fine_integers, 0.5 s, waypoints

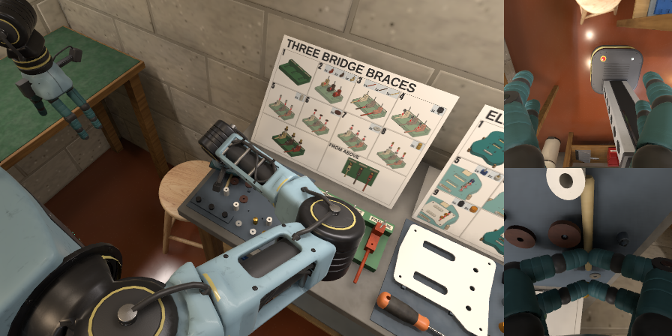R 514 -57 856, 38 9 -92, -22 98 1, 0, tips 19 -7 109, 19 7 109, -19 6 108, -19 -6 108. L 318 251 1047, 0 0 -100, 0 -100 0, 112, tips 19 66 131, 19 -66 131, -19 -66 131, -19 66 131. Base. Camera 93 -344 1553, 51 29 -81, 52 -86 2
51439,-5677,85595,-3029,27232,699,0,1869,-683,10859,1857,747,10858,-1857,609,10801,-1857,-614,10801,31820,25073,104687,31402,2,-30,11170,1856,6611,13104,1857,-6613,13101,-1857,-6613,13102,-1857,6614,13101,0,0,0

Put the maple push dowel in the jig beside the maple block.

51438,-5645,86670,-3054,27299,566,8,1873,-410,10723,1857,309,10644,-1857,278,10608,-1857,-283,10607,31825,25002,104702,31404,7,-10,11170,1856,6611,13104,1857,-6614,13101,-1857,-6614,13101,-1857,6613,13101,17,80,-5
